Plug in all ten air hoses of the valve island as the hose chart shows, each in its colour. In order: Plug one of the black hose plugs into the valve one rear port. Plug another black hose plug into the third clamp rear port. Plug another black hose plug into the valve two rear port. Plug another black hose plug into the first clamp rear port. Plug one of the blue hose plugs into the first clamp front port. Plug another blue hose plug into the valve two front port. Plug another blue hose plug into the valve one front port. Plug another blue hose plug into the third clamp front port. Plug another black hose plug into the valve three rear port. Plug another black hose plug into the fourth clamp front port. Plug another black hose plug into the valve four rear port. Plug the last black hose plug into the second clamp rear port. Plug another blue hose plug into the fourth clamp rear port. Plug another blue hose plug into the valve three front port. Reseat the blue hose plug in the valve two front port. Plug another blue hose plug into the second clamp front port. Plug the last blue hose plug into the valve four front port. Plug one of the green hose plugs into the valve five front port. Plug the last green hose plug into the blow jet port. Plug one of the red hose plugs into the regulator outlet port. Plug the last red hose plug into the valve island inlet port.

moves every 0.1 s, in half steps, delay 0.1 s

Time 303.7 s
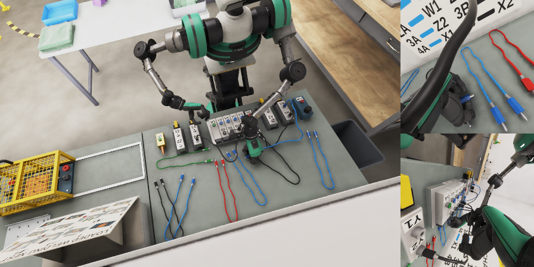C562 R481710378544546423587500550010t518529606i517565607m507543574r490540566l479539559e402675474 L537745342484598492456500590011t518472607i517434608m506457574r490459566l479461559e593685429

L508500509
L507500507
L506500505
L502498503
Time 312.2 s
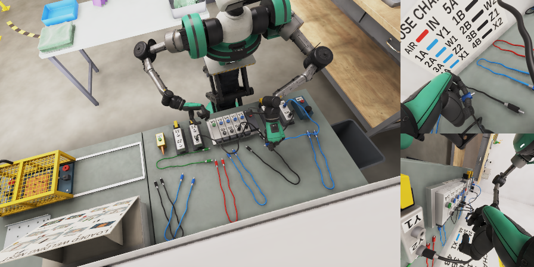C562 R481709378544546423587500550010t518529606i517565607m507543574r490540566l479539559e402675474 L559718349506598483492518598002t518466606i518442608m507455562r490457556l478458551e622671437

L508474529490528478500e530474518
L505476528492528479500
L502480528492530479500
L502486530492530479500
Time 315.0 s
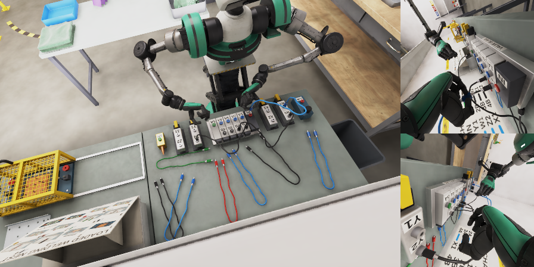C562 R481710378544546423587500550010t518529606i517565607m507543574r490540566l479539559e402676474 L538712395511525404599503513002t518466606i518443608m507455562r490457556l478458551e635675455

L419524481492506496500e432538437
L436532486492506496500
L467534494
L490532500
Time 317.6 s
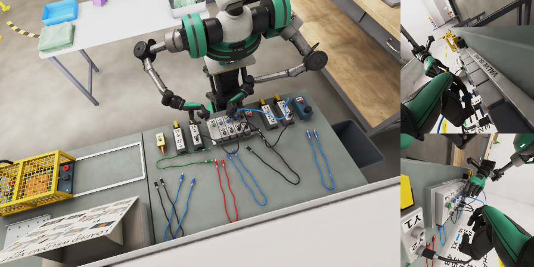C562 R481709378544546423587500550010t518529606i517565607m507543574r490540566l479539559e402675474 L523725391509524403600497508002t518466606i518443608m507455562r490457556l478458551e623684447

hold
hold
hold
hold
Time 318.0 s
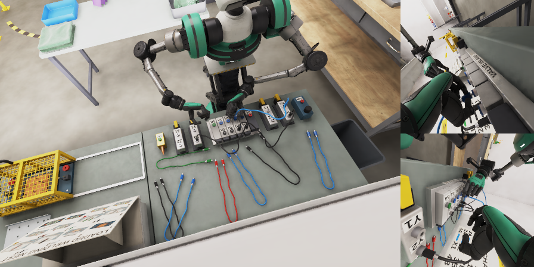C562 R481709378544546423587500550010t518529606i517565607m507543574r490540566l479539559e402675474 L523725391509523403600498508002t518466606i518443608m507455562r490457556l478458551e623684447

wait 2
L502508499
L502514499
L502516499
L503516501t501485492i504516488
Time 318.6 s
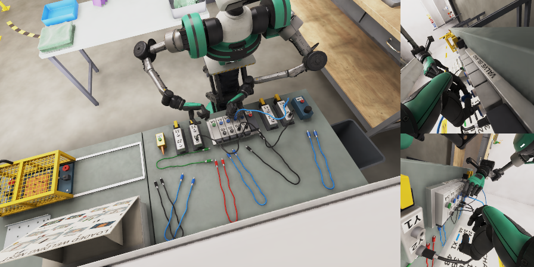C562 R481709378544546423587500550010t518529606i517565607m507543574r490540566l479539559e402675474 L523726391509523403600498508002t517466606i518442608m507455562r490457556l478458551e623685447

L503518501
L502518499
L502516499
L502514499
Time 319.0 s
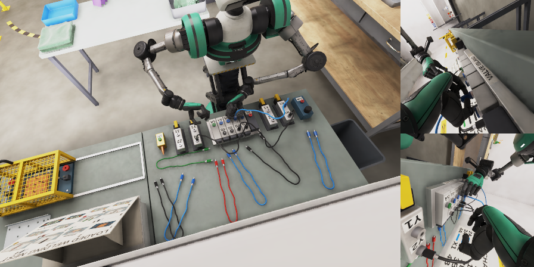C562 R481709378544546423587500550010t518529606i517565607m507543574r490540566l479539559e402675474 L523727391509523403600498508002t516466606i518442608m507455562r490457556l478458551e623685447

L502518499
L503518498
L503518498
Lt505486493
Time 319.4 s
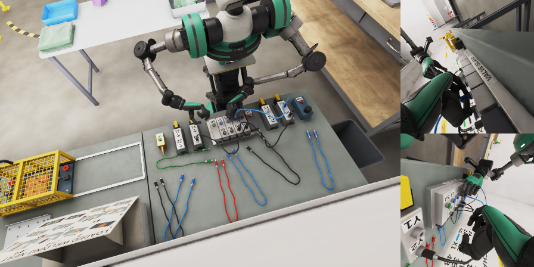C562 R481709378544546423587500550010t518529606i517565607m507543574r490540566l479539559e402675474 L523727392508523403600498508002t514465606i518442608m507455562r490457556l478458551e623686447

Lt505485492i503516490
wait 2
L502512499
L502508499
L502502499
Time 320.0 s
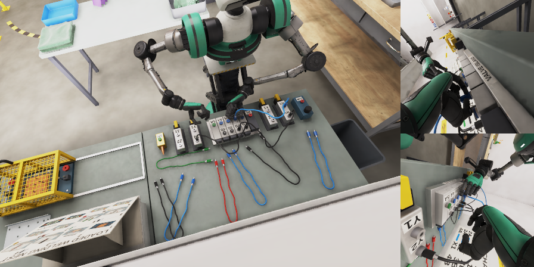C562 R481709378544546423587500550010t518529606i517565607m507543574r490540566l479539559e402675474 L523727392509523403600498508002t514465606i520442608m507455562r490457556l478458551e623686447

L502496499
L502490499
L502486499
L502486499
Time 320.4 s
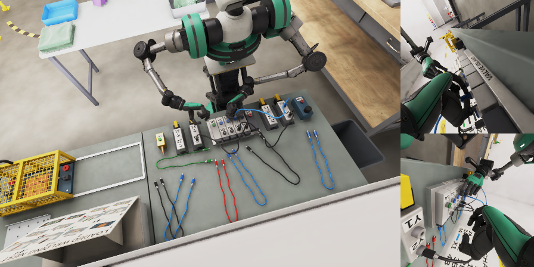C562 R481710378544546423587500550010t518529606i517565607m507543574r490540566l479539559e402675474 L523727391509524403600497508002t516465606i520442608m507455562r490457556l478458551e623685447

hold
L500494500
L500498500
hold
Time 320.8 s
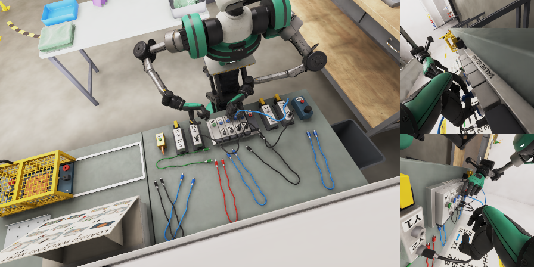C562 R481709378544546423587500550010t518529606i517565607m507543574r490540566l479539559e402675474 L523726391509523403600497508002t518465606i520442608m507455562r490457556l478458551e623685447

hold
L500500500t500492496i500509495
L500502500t501500500i500501500
Lt500501500i500499500
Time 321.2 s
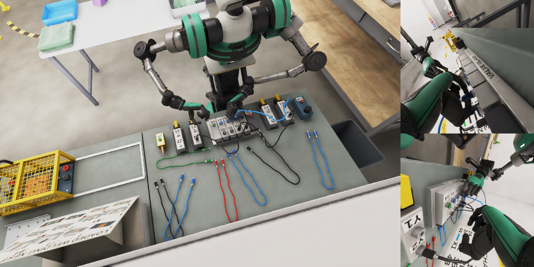C562 R481709378544546423587500550010t518529606i517565607m507543574r490540566l479539559e402675474 L523726391509523403600497508003t518466606i519442608m507455562r490457556l478458551e623685447

L501500502t500502500i500498500
L501498512t500503501i500497500
L500494524t500503500i500497500
L497488531t500504500i500494500m500501504r500501502l500501501
